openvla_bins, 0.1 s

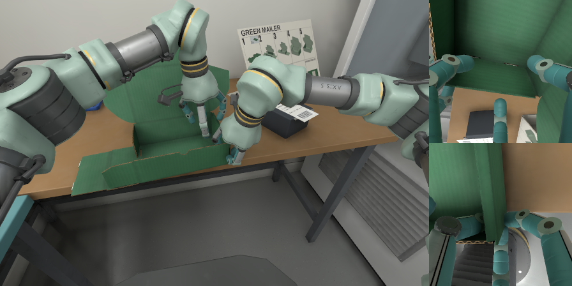R 38 31 547, -21 56 80, 91 41 -5, 6, tips 0 -12 144, 10 6 144, -7 5 143. L -24 -56 558, 12 69 71, -88 -25 39, 71, tips 0 44 147, 38 -22 147, -38 -22 147. Base. Camera 401, 0 -78 -63

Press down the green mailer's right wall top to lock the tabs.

128 128 128 128 128 128 1 128 128 128 128 128 128 128 128 128 127 129 129 128 127 127 130 128 128 128 128 128 128 128 128 128 128 128 128
